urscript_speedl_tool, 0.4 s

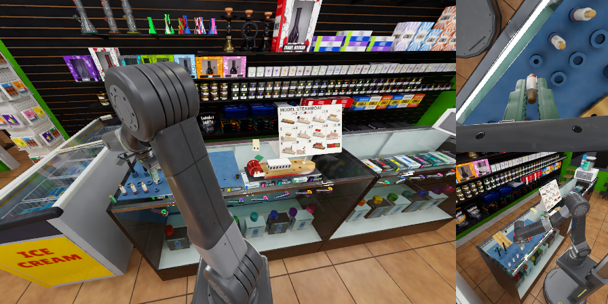R -322 483 477, 0 100 0, -81 0 59, 12. Head 4 36. Camera 579, 0 59 81, 100 0 0

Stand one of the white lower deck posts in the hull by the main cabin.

speedl(in_tool([-0.159, -0.125, -0.063, 0.00, 0.00, 0.00]), a=5)
rq_move(239)
set_head([0.00, 0.00])
